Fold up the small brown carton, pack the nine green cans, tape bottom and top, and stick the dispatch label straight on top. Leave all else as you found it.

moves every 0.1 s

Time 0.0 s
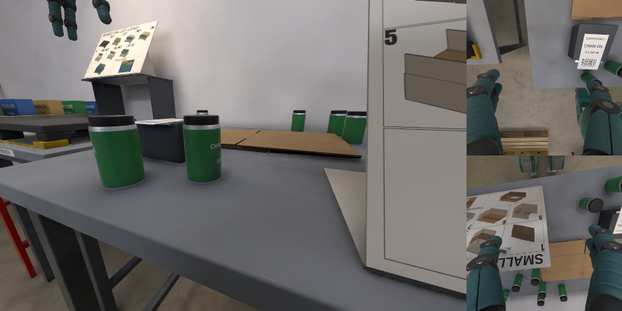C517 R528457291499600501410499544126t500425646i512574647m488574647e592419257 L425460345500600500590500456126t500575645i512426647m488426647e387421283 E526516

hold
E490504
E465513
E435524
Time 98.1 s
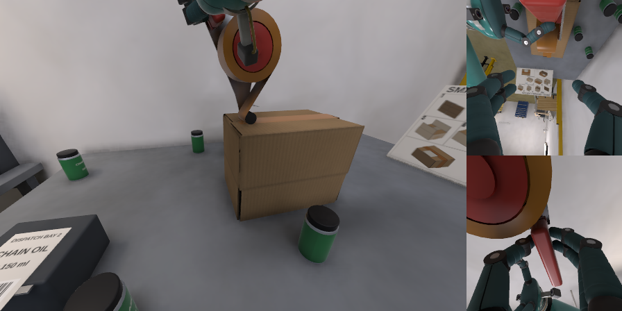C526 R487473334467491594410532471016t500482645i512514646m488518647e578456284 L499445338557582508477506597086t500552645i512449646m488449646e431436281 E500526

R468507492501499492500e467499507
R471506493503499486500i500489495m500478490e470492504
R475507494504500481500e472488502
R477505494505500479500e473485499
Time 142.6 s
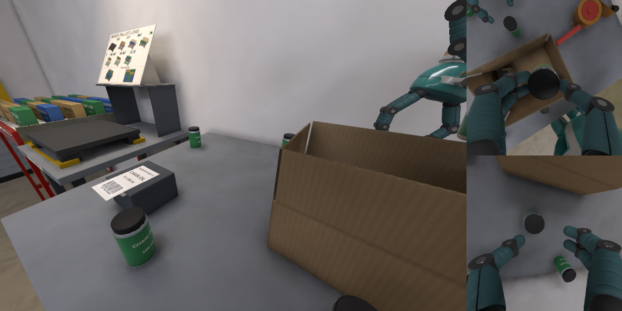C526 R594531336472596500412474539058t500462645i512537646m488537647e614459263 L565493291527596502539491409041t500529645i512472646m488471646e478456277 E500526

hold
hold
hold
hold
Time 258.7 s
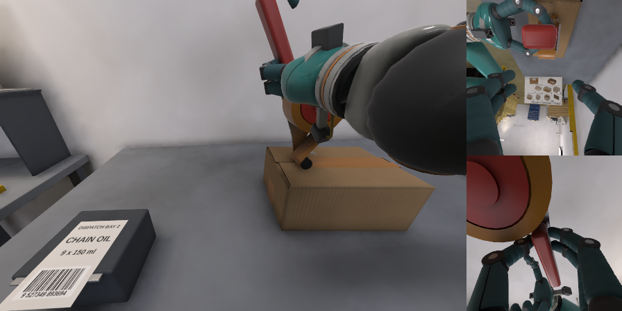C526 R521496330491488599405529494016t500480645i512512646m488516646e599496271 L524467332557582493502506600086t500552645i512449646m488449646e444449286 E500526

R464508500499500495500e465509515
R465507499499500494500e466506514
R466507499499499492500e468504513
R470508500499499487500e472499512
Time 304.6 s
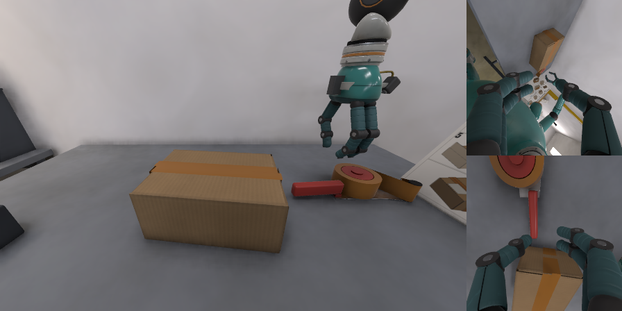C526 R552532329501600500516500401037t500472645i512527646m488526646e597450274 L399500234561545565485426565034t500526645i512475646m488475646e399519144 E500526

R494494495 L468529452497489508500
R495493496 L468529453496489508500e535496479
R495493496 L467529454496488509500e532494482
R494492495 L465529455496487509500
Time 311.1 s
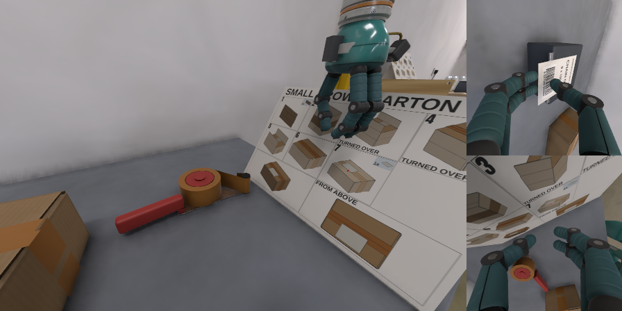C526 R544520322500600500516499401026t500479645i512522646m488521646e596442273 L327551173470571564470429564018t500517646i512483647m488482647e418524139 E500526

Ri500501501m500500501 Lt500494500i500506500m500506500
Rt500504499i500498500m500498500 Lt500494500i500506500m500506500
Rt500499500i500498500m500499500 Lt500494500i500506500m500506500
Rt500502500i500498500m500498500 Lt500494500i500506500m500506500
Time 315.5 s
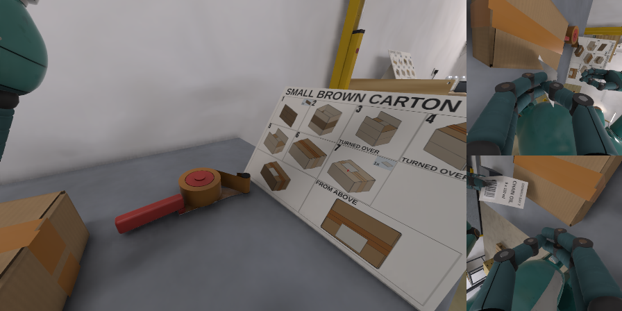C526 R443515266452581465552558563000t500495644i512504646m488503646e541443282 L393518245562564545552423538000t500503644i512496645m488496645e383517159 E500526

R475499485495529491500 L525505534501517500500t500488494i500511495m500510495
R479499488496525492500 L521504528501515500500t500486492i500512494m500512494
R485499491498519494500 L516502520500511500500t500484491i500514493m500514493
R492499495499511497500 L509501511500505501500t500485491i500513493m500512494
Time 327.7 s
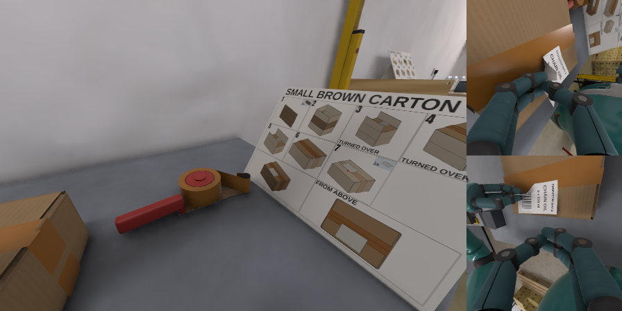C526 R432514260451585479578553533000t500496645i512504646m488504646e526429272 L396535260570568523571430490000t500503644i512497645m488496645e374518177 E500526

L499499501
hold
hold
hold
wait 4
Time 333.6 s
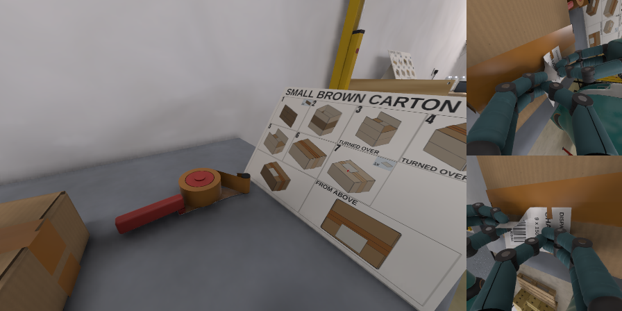C526 R414539264452585478578553534000t500496645i512504646m488504646e509455271 L396535260570568523571430490000t500503644i512497645m488496645e373518178 E500526

R501507500
Rm500499500
Lt500487493i500511494m500514493
Lt500485491i500513493m500515492
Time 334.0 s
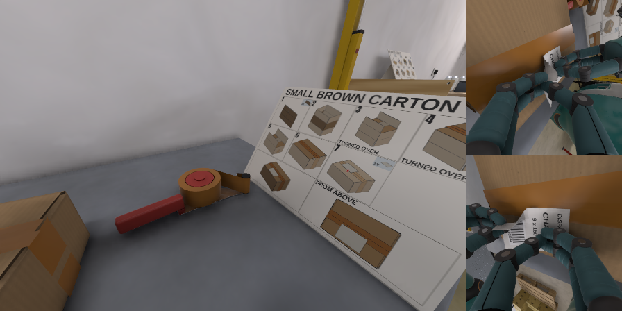C526 R414540264452585478578553533000t500495645i512503646m488502646e508456271 L395535260570568523571430490000t500503644i512497645m488495646e373518178 E500526

Lt500483490i500514492m500517491
hold
Rt500501499m500501500 Lt500484491i500513493m500515492
Lt500493497i500506498m500507497
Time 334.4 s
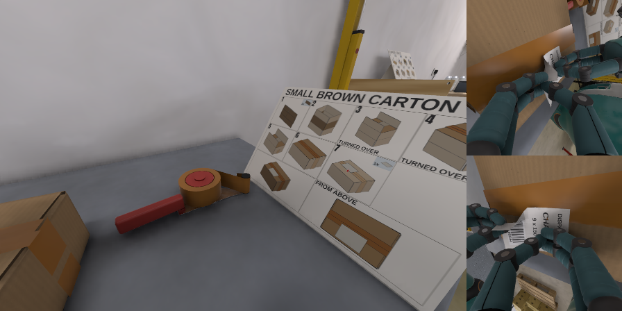C526 R414540264452585478578553533000t500495645i512503646m488502645e508456271 L395535260570568523571430490000t500503644i512498645m488495646e373518178 E500526

Lt500501500i500499500m500499500
Lt500502500i500498500m500498500
Lt500503500i500497500m500497500
Lt500504500i500496500m500497500
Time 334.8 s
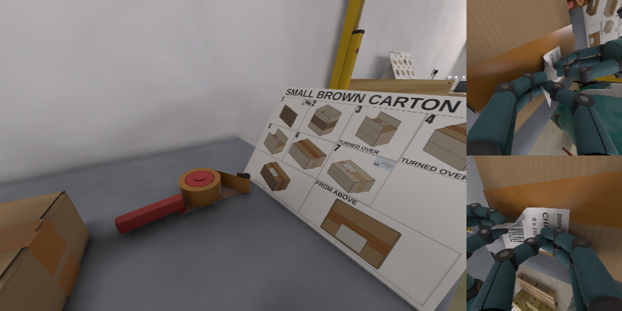C526 R414540264452585478578553533000t500495645i512503646m488502645e508456271 L396535260570568523571430490000t500506644i512496645m488492646e373518178 E500526

Lt500512501i500488501m500491500
Lt500516501i500484501m500488500
Lt500511501i500483502m500488500
Li500486501m500491499
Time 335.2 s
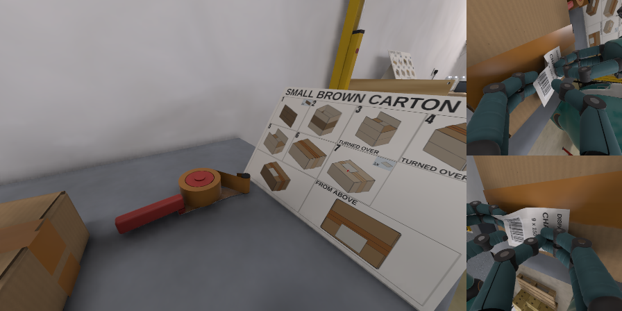C526 R414540264452585478578553534000t500495645i512503646m488502645e508456271 L396535260570568523571430490023t500520645i512481646m488479647e373518178 E500526

Li500490501
R500502500
R500502500 Lm500503500
L497500499i500499500m500505501
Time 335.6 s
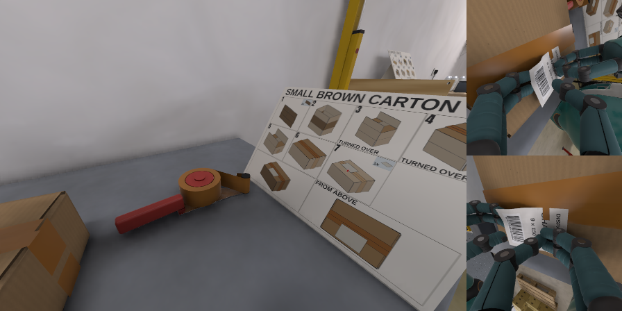C526 R414540264452585478578553534000t500495645i512502645m488503645e508456271 L396535260570568523571430490028t500520645i512475647m488476646e373518178 E500526

R500502499 L494499497i500501500m500505501
L490499496i500503500e497493494
R500502499 L486499494i500505500m500502500e493485491
L485498493i500506500e493485492
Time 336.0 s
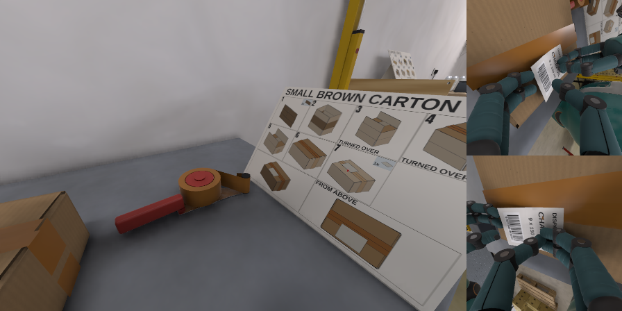C526 R414540264452585478578553533000t500494645i512502645m488502645e508456271 L391534258570568523571430490024t500520645i512478647m488481647e372515176 E500526

L486498494
L484490494
L481480492e490478494
L479475491e488471493
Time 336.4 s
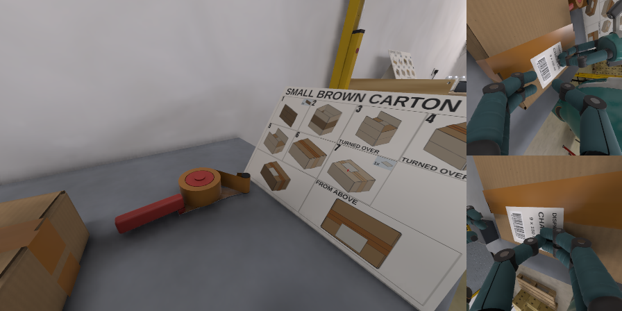C526 R414540264452585479578553534000t500494645i512502645m488502645e508456271 L384528255570568523571430490022t500520645i512481647m488481647e369509174 E500526

Rt500501499 L479474491e489472495
L480474491e490470494
L480473491e491469494
L482477492e493472495
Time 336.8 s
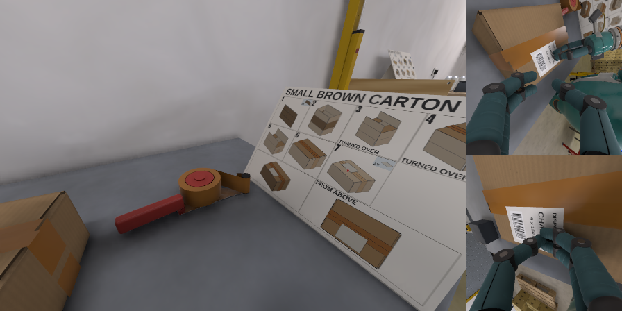C526 R414540264452585478578553534000t500494644i512502645m488502645e508456271 L376518251570568523571430490022t500520645i512481647m488481647e364495171 E500526

L486483494e495479498
L491489497e497489500
hold
hold
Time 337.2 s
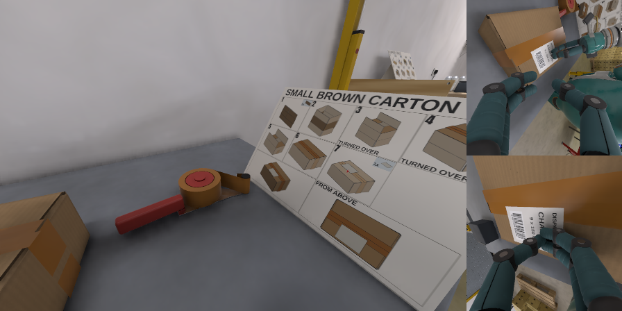C526 R414541264452585478578553534000t500494644i512502645m488502645e508456270 L372513249570568523571430490022t500520645i512481647m488481647e363490170 E500526

hold
R500495500500501501500
R499489499500504501500
R492487496499506502500
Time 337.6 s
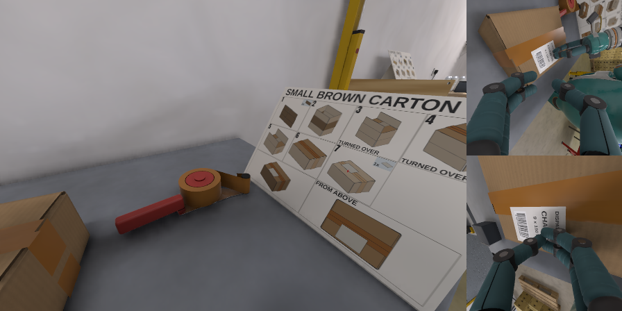C526 R414538264450584480579554531000t500494644i512503646m488503646e509454270 L372513250570568523571430490022t500520645i512481647m488481647e363490170 E500526

R484490493499507502500m500499500
R481498492499508502500
R482506492499508503500
R490510495499506502500
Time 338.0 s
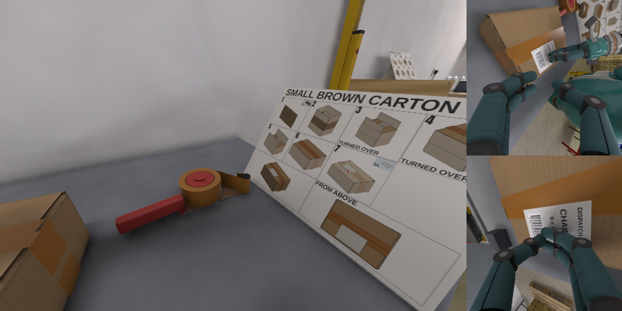C526 R407537261445582484579557522000t500494644i512503646m488503646e504453266 L372513250570568523571430490022t500520645i512481647m488481647e363490171 E500526

R497510499500504501500i500499500
R500508500
R501506500t500502500
hold
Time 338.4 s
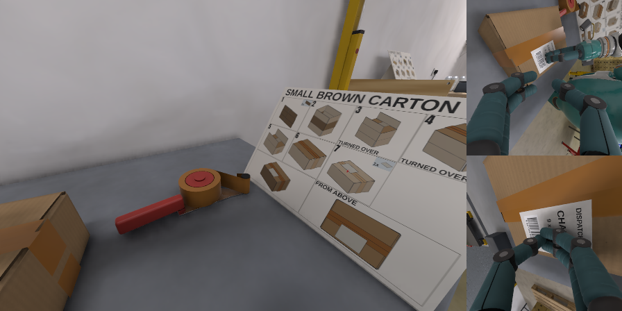C526 R406540261444582486580558519000t500494645i512502646m488502646e502454265 L372513250570568523571430490022t500520645i512481647m488481647e363490171 E500526

R500502500
Rt500502499i500501500
R500501500
R500496500
R498489500
R491487497
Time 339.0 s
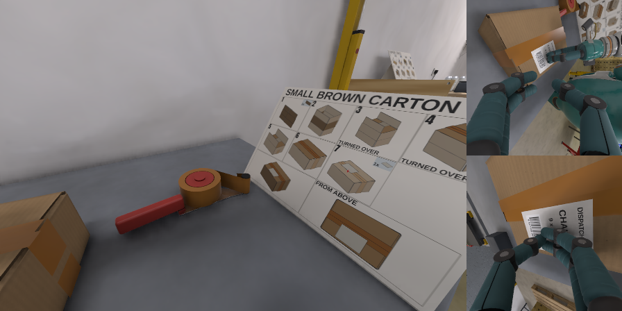C526 R406538261444582486580558519000t500494645i512503646m488503646e502452265 L372513250570568523571430490022t500520645i512481647m488481647e363490171 E500526

R484491493
R481499490
R482506491
R488509495m500499500
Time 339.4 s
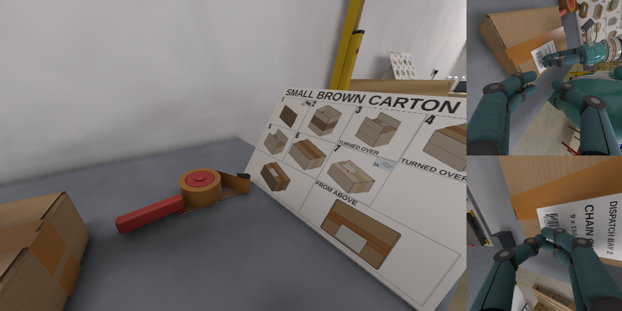C526 R398537257444582486580557519000t500494645i512503646m488503646e497456261 L372513250570568523571430490022t500520645i512481647m488481647e363490171 E500526

R496510498
R500508500
R500506500t500502499
hold
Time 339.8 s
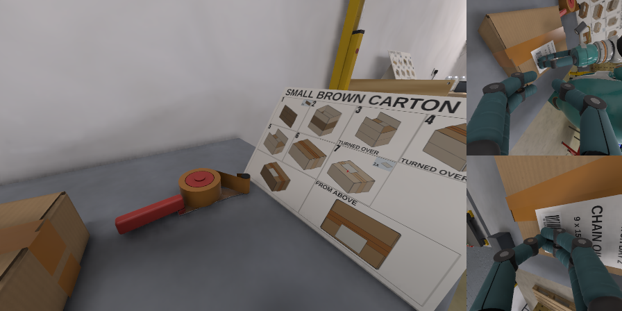C526 R397540257444582486580558519000t500494645i512503645m488502646e496459260 L372513250570568523571430490022t500520645i512481647m488481647e363490171 E500526

hold
hold
R500503501
R495503505
R492502510
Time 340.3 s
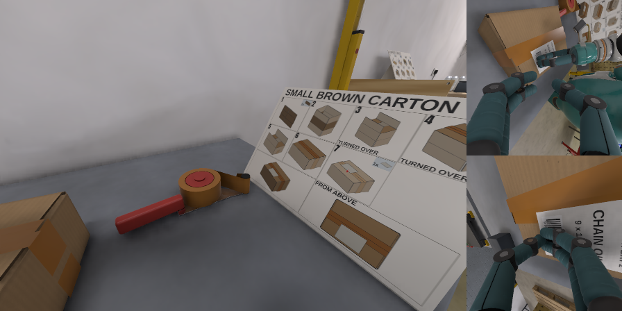C526 R396541258444582486580558519000t500494645i512502645m488502646e496460260 L372513250570568523571430490022t500520645i512481647m488481647e363490171 E500526

R500502513
R511502514
R522502515
R528502514
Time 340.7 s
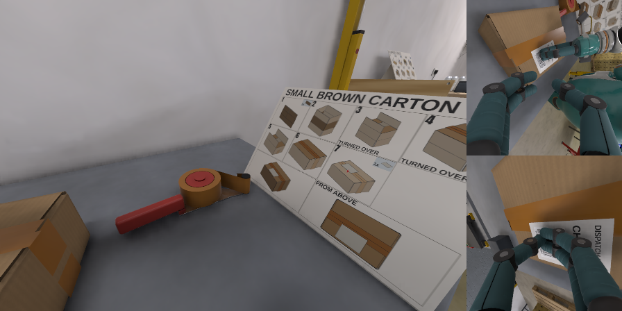C526 R401541264444582486579558519000t500494645i512502645m488501646e500460264 L372513250570568523571430490022t500520645i512481647m488481647e363490171 E500526

R530502513
R529502512
R527502506t500502499
R525502498
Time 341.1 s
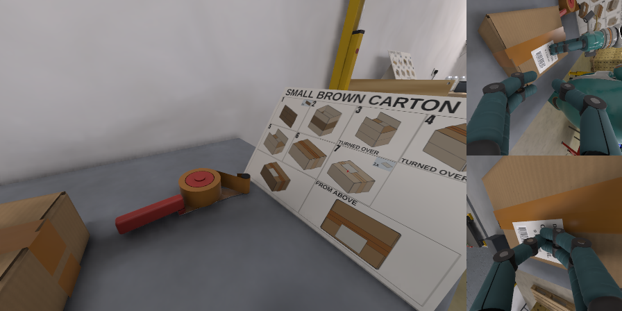C526 R412541268444581486579558519000t500494645i512502645m488501646e509455270 L372513250570568523571430490022t500520645i512481647m488481647e363490171 E500526

R521502486
R514502477
R497502477
R481502482
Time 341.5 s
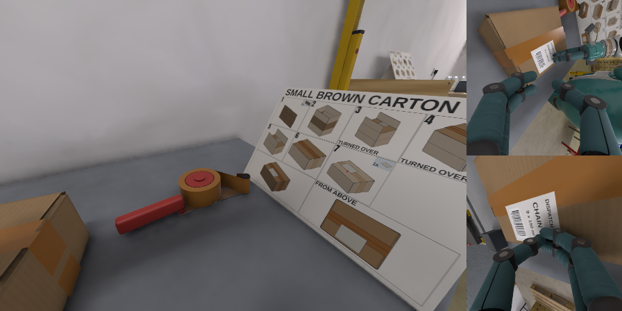C526 R415541260444582486579558519000t500494645i512502645m488501646e508448269 L372513250570568523571430490022t500520645i512481647m488481647e363490171 E500526

R473502485
R471502486
R471502486
R472502485
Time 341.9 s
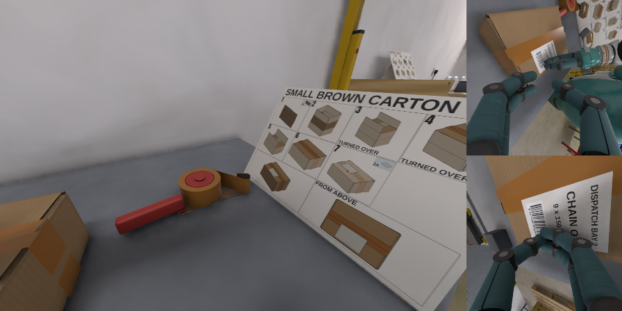C526 R404540255444582486580557519000t500494645i512502645m488502646e500453263 L372513250570568523571430490022t500520645i512481647m488481647e363490171 E500526

R476502488
R482502491
R490502495
hold
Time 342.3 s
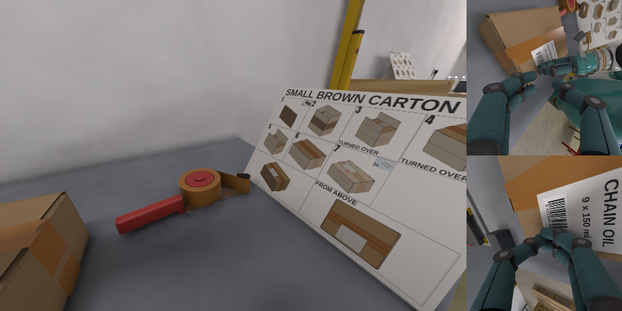C526 R397540251444582486580557519000t500494645i512502645m488502646e495457258 L372513250570568523571430490022t500520645i512481647m488481647e363490171 E500526

hold
hold
R500495502
R500488506m500501500
R500490511
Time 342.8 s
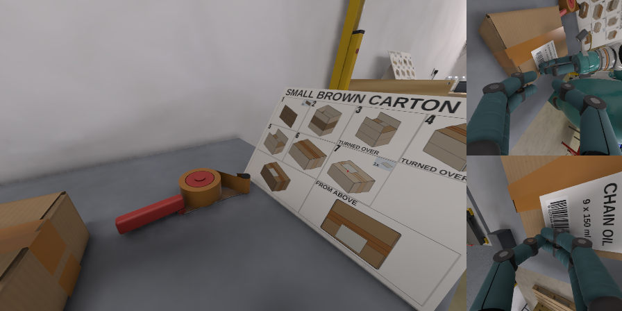C526 R397538253444582486580557519000t500494645i512503646m488503646e496456259 L372513250570568523571430490022t500520645i512481647m488481647e363490171 E500526

R501499513
R502507510
R501511505m500499500
R500511502
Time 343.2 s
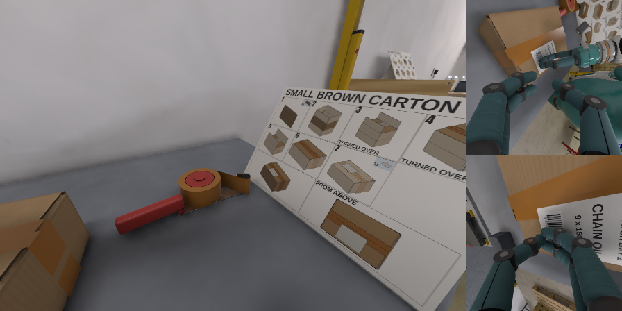C526 R397540257444582486580557519000t500494644i512503646m488503646e497459260 L372513250570568523571430490022t500520645i512481647m488481647e363490170 E500526

R500509500
R501507500
hold
hold
hold
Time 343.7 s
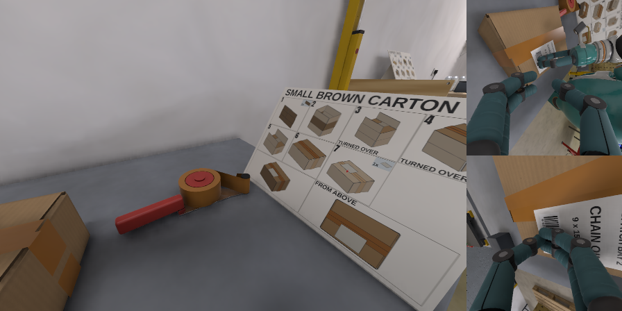C526 R397541257444582486580558519000t500493645i512500644m488500645e497460261 L372513250570568523571430490022t500520645i512481647m488481647e363490171 E500526

R500500499
R500495500i500503501
R502492502
R507490504
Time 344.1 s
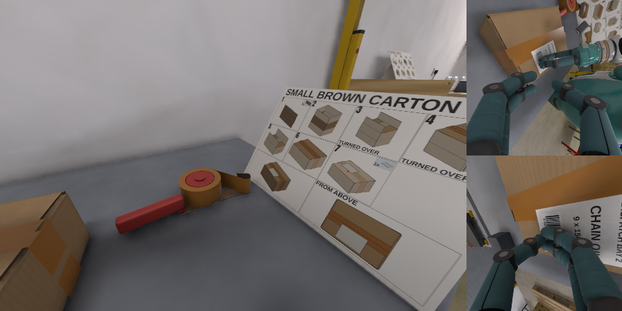C526 R398539257444582486580557519000t500494645i512503646m488503646e497458261 L372513250570568523571430490022t500520645i512481647m488481647e363490171 E500526

R516494509
R522500513e516489514
R517509510i500499500e511497510
R508514504e504506505
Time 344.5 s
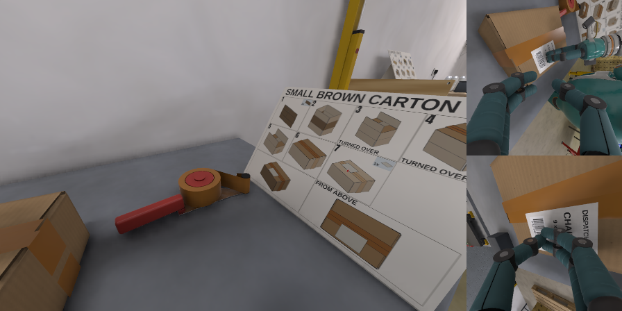C526 R405539261444582486579558519000t500494644i512503646m488503646e502454265 L372513250570568523571430490022t500520645i512481647m488481647e363490171 E500526

R502511500e500507502
R501504500e500502501
R503496501e503495502
R508489503i500502501e507488504
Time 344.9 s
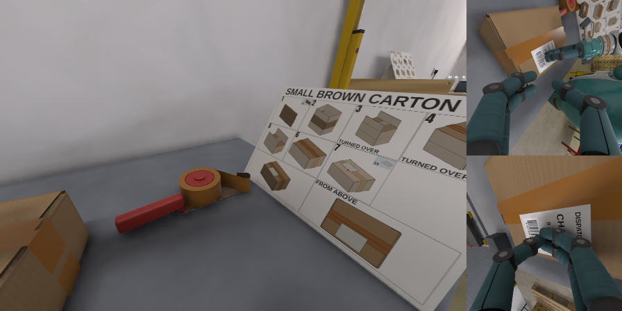C526 R406540262444582486579558519000t500493645i512501645m488501645e503454267 L372513250570568523571430490022t500520645i512481647m488481647e363490171 E500526

R515490507e514487508
R522498509e517491511
R517508507e512500509
R508514504e504507505
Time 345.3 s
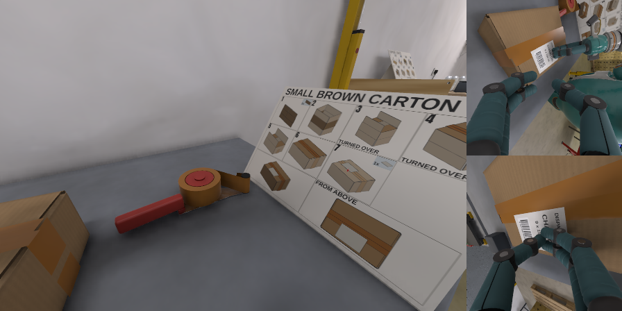C526 R413539265444582486579558519000t500494645i512503646m488503646e509451270 L372513249570568523571430490022t500520645i512481647m488481647e363490171 E500526

R502511501e500507502
R501504500e500502500
R501496498e501495499
R502489495e502488498
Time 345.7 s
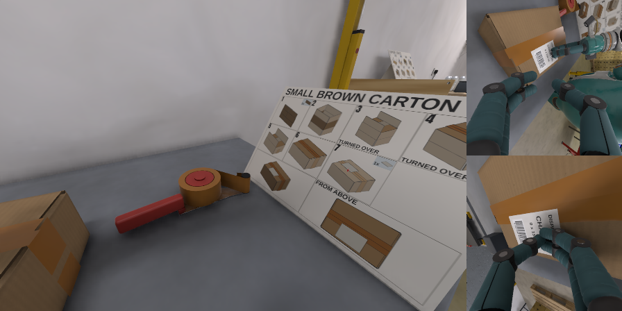C526 R414540265444582486580557519000t500493645i512502645m488502646e509451271 L372513250570568523571430490022t500520645i512481647m488481647e363490171 E500526

R504490490e501484496
R506497486
R505508489
R502514495
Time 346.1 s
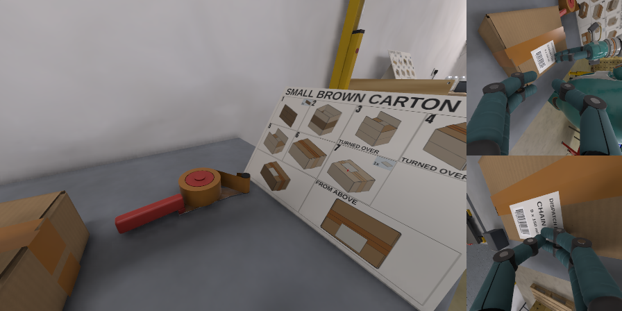C526 R416538261444582486580558519000t500494645i512503646m488503646e509446269 L372513250570568523571430490022t500520645i512481647m488481647e363490171 E500526

R501511498
R500504499
R497496498
R493489496
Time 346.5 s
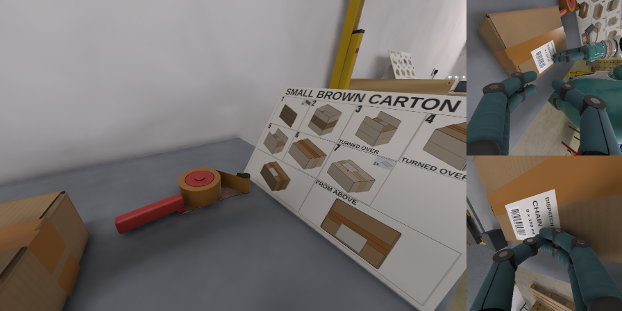C526 R416540260444582486580558519000t500494645i512502646m488502646e508447268 L372513250570568523571430490022t500520645i512481647m488481647e363490171 E500526

R484490492
R478498490
R483508492
R491513497
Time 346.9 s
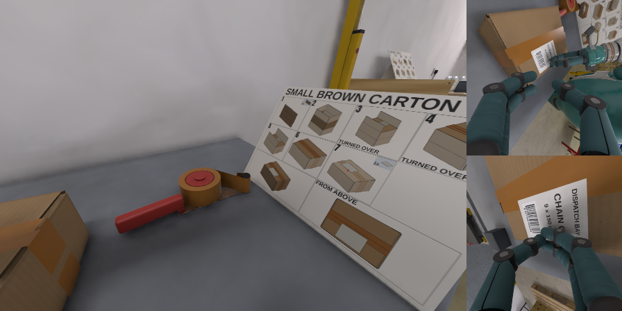C526 R409539256444582486580557519000t500494645i512503646m488503646e503449265 L372513250570568523571430490022t500520645i512481647m488481647e363490171 E500526

R497510500
R500504499
R497496498m500501500
R492489496
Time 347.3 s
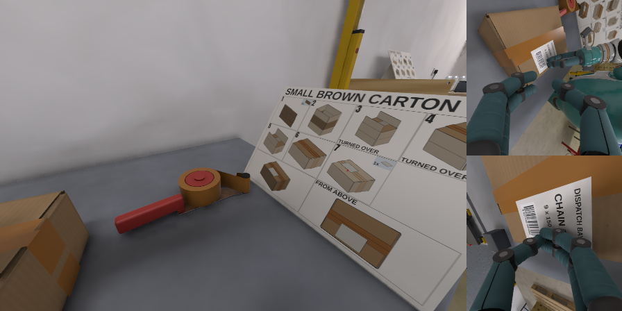C526 R407540256444582486580557519000t500494645i512502646m488502646e502450264 L372513250570568523571430490022t500520645i512481647m488481647e363490171 E500526

R483490493
R478498490
R483508491
R492514496
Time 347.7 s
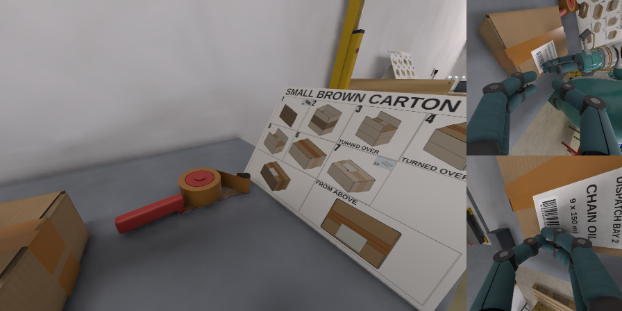C526 R400538253444582486580557519000t500494645i512503646m488503646e497453260 L372513250570568523571430490022t500520645i512481647m488481647e363490171 E500526

R498511500
hold
hold
hold
hold
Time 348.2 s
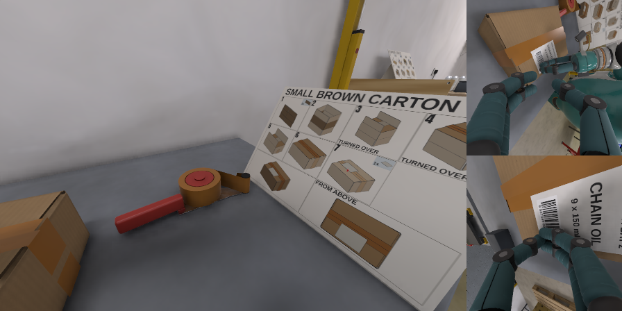C526 R399540252444582486579558519000t500493645i512500645m488501645e496455260 L372513250570568523571430490022t500520645i512481647m488481647e363490171 E500526

R500495500i500503501
R501485501t500496500i500509502m500508502
R505474508t500485501i500518502m500518502
R511469514t500480501i500522501m500523501e515477509
